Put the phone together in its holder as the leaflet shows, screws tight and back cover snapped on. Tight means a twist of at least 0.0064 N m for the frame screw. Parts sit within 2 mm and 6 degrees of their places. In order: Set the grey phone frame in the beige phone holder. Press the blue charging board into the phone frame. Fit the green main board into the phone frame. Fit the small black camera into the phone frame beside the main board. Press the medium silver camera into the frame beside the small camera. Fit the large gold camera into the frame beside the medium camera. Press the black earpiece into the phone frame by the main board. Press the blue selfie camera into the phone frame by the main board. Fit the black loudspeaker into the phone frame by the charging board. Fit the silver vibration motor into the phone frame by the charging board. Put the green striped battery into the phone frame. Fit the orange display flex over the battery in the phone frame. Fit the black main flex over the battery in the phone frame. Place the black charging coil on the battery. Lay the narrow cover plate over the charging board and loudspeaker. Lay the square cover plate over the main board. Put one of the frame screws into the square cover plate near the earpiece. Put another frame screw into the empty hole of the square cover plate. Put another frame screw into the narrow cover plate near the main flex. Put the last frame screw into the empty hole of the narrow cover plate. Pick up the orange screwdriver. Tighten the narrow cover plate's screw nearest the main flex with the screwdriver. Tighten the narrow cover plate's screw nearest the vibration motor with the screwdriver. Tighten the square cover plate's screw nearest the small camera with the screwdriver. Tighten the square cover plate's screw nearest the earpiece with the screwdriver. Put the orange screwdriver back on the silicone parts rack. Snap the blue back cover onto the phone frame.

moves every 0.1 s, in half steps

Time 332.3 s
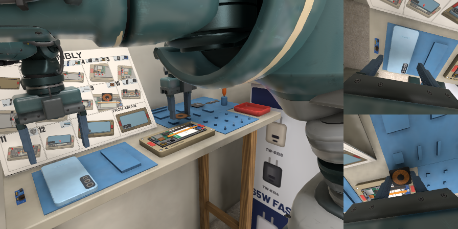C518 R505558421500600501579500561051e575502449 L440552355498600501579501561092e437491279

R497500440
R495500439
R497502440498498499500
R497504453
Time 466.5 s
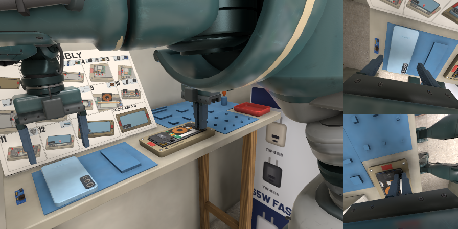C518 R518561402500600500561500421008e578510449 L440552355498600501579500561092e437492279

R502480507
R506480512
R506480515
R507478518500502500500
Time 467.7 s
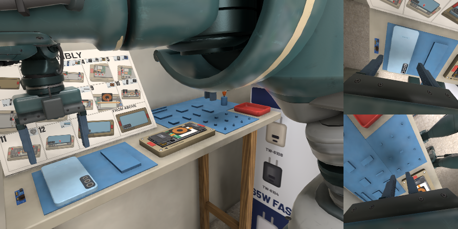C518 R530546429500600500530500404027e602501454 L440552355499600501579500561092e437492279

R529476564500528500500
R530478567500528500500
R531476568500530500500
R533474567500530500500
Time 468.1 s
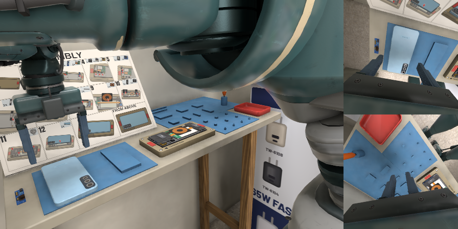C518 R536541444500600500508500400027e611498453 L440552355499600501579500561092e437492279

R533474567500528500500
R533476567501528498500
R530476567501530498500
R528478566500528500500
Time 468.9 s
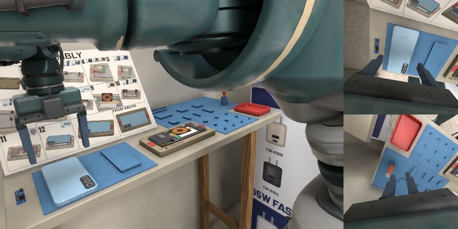C518 R549534471500600499479500402027e621494452 L440552355498600501579500561092e437492279

R519502539
R510504523
R506506515
R508508513
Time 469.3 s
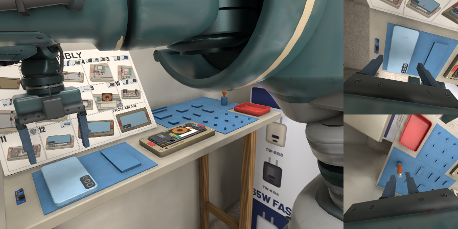C518 R552534478500600500479500402027e622495451 L440552355498600501579500561092e437492279

R504506508
hold
hold
R500500500
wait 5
R498502499
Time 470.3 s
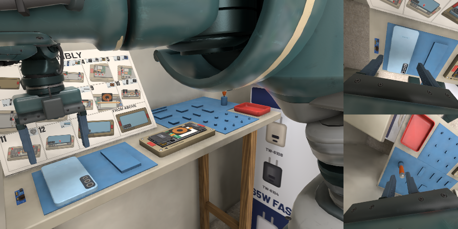C518 R553535479500600500479500402027e623495451 L440552355498600501579500561092e437492279

R500504497
R500506497
R500508497
R498520499
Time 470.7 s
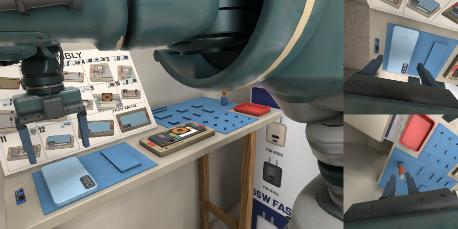C518 R553536478500600500479500402027e623495451 L440552355498600501579500561092e437492279

R500534500
R503540500
R501540498
R500538500
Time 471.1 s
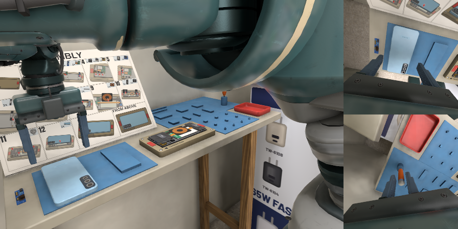C518 R553544478500600500479500402027e623498451 L440552355498600501579500561092e437492279

R500538500e504504498
R500528500
R502518501
R500514503
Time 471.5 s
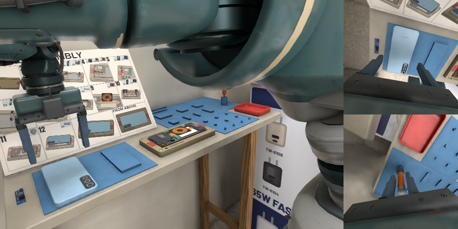C518 R553550478500600500479500402027e624499451 L440552354498600501579500561092e437492279

R500512503
R499512502
R499512502
R500512500
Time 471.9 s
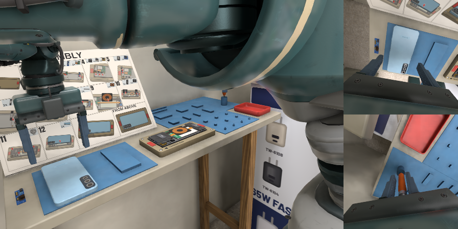C518 R553553479500600500479500402027e624500450 L440552355499600501579500561092e437492279

R500510500
R500506500
R500502500
hold
hold
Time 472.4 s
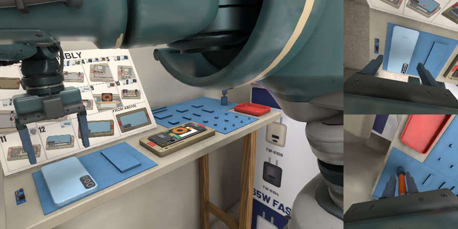C518 R553554479501600500479500402027e624500450 L440552355498600501579500561092e437492279

R500500500500500500473
hold
hold
hold
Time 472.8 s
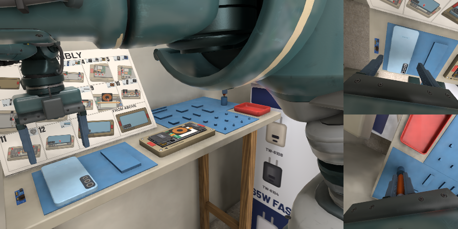C518 R553554479501600500479500402015e624500450 L440552355498600501579500561092e437492279

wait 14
R500498500
R500494500
R500492500
R500490500
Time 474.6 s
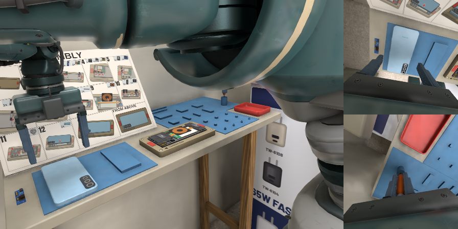C518 R553553479500600500479500402015e624500450 L440552355498600501579500561092e437492279

R500484500
R500476500
R498470499
R498470499
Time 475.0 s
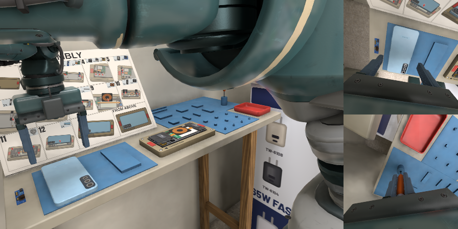C518 R553549479500600500479500402015e624498451 L440552355498600501579500561092e437492279

R500472500
R500474500
R498480493
R492486487
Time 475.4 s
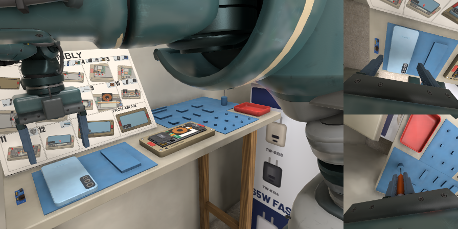C518 R552543478500600500479500402015e623497451 L440552355498600501579501561092e437492279

R489490484
R486492482500498500500
R475496466500490500500
R465502449500480500500
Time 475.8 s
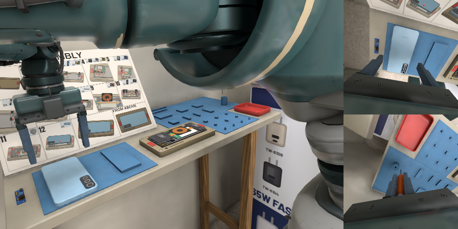C518 R549542473500600500482500402015e622497451 L440552355498600501579501561092e437492279

R461504441500474500500
R463504442500474500500
R462504444500474500500
R459506445500474500500
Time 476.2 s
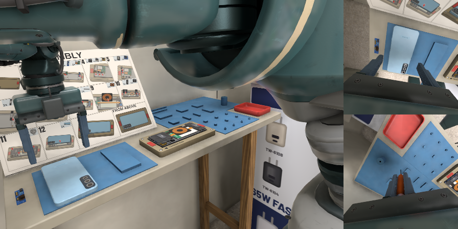C518 R542542462501600501499501400015e616498453 L440552355498600501579501561092e437492279

R459504445499474502500
R459504445497474500500
R460502443498474499500
R462500444500474500500
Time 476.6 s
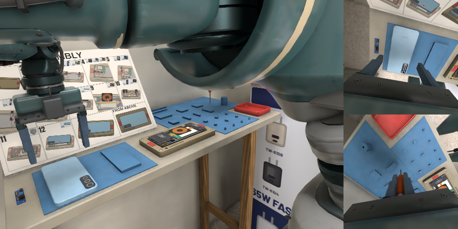C518 R532543449501600500520500402015e607499454 L440552355498600501579501561092e437492279

R461500446502474501500e456496502
R461502446500474500500
R460504443500474500500
R460504443499474502500
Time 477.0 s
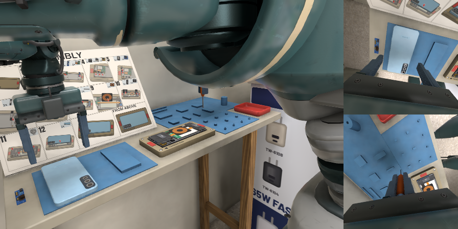C518 R523544436501600501539500408015e597499454 L440552355498600501579501561092e437491279

R462502444499474502500
R463502445500474500500
R462502444500474500500
R462504447500476500500
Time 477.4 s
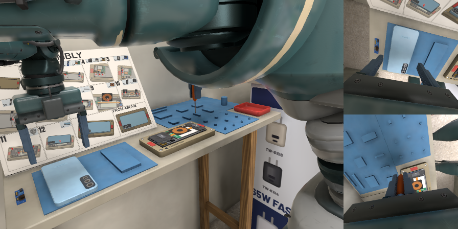C518 R515544424500600501556500417015e586500452 L440552355498600501579501561092e437491279

R471506458500486500500
R477506470
R481506476
R482506477
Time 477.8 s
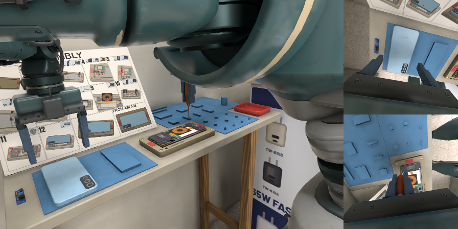C518 R510546417500600501561500421015e578501450 L440552355498600501579501561092e437491279

R488506483
R494504491
R498504493
hold
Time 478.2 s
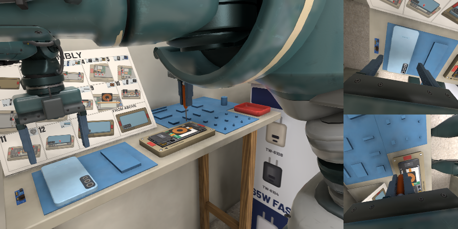C518 R508547414500600501561500421015e575501449 L440552355498600501579501561092e437491279

R498502496
R498500499
hold
hold
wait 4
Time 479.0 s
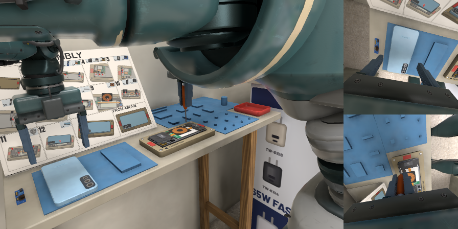C518 R508547414500600501561500421015e575501449 L440552355498600501579500561092e437491279

hold
hold
hold
hold
hold
hold
hold
R500498500
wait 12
R500502500
R500504500
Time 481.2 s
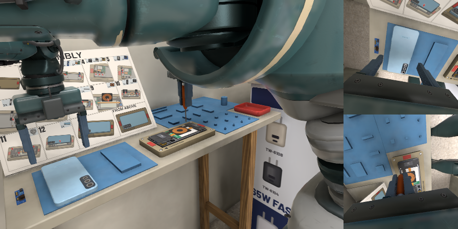C518 R508547414500600501561500421015e575501449 L440552355498600501579500561092e437491279

R500504500
R500504500
hold
R500504500
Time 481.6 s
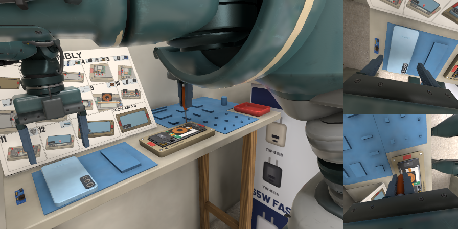C518 R508548414500600501561500421015e575502449 L440552355498600501579500561092e437491279

hold
R500504500
R500504500
R500504500
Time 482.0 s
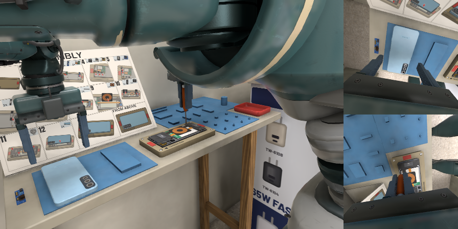C518 R508548414500600501561500421015e575502449 L440552355498600501579500561092e437491279

hold
R500504500
hold
hold
hold
R500500500
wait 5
R500502500
R500504500
R500506500
hold
hold
R498504499
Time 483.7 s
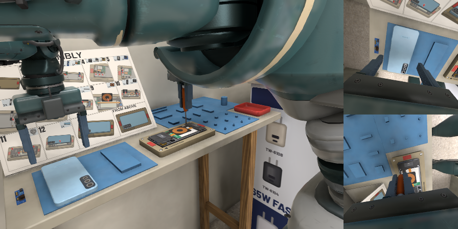C518 R508549414500600501561500421015e575502449 L440552354498600501579500561092e437491279

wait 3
R500504500
hold
hold
R502504501
hold
hold
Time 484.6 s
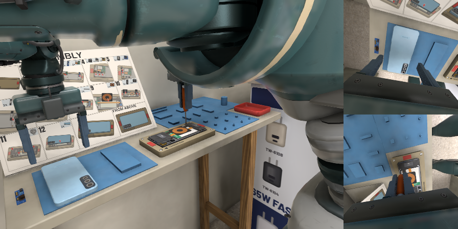C518 R508549414500600501561500421015e575502449 L440552354498600501579500561092e437491279

hold
hold
hold
R500504500
hold
hold
R499504502
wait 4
R500504500
hold
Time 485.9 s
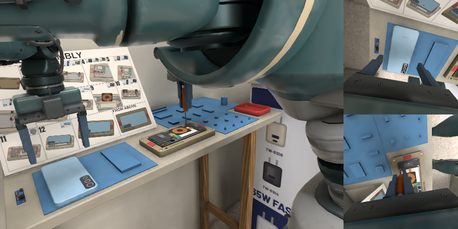C518 R508549414500600500561500421015e575502449 L440552354498600501579500561092e437491279

R501504498
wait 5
R500506500
hold
R500504500
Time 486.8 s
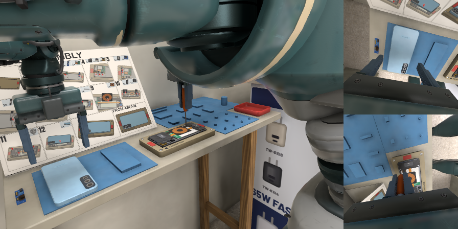C518 R508549414500600501561501421015e575502449 L440552354498600501579500561092e437491279

hold
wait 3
R500498500
R500498500501500498500
R500496500
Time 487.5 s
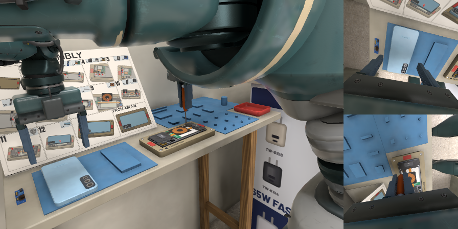C518 R508548414501600501561500421015e575502449 L440552355499600501579501561092e437491279

R498494499501500498500
hold
hold
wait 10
R503500500
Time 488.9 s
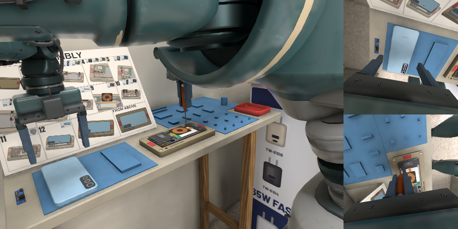C518 R507548414501600501561500421015e574502449 L440552355498600501579500561092e437491279

hold
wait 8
R499500502
hold
hold
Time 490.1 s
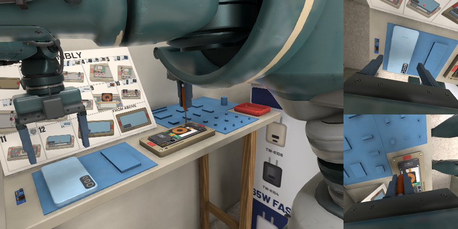C518 R508548414501600501561500421015e574502449 L440552355498600501579500561092e437491279

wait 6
R500502500
R500504500
R500506500
R500506500
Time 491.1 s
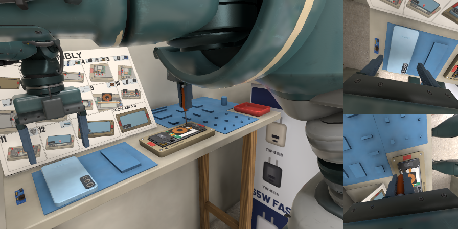C518 R508548414501600501561500421015e574502449 L440552355498600501579500561092e437491279

R500506500
R500506500
hold
R500500500
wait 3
